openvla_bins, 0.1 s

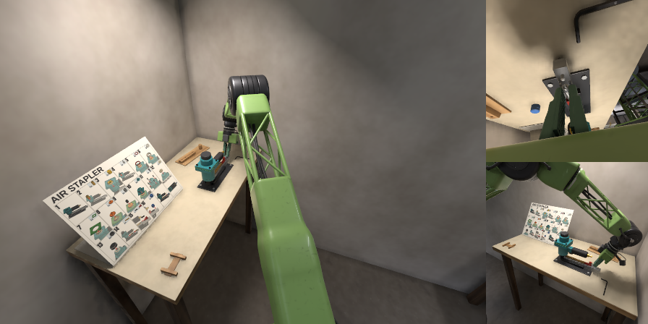R -98 -28 1194, -14 97 21, 94 20 -28, 9. Base. Head -23 35. Camera 707, 0 -82 -57

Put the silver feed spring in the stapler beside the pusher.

127 130 127 128 128 128 0 128 128 128 128 128
